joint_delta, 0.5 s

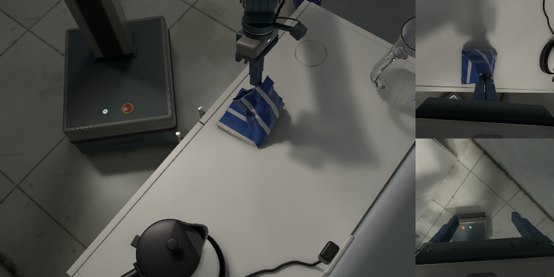R joints 24 0 88 0 -112 0, 600 -239 859, 0 0 -100, 0 -100 0, 110. L joints 6 50 101 54 -82 62, 548 498 936, 36 -9 -93, 74 -58 34, 2. Torso joints 820. Camera 1101 413 1839, -42 -4 -91, 10 99 -9

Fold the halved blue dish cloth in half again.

R500500499500500500500 L508472478486499456498
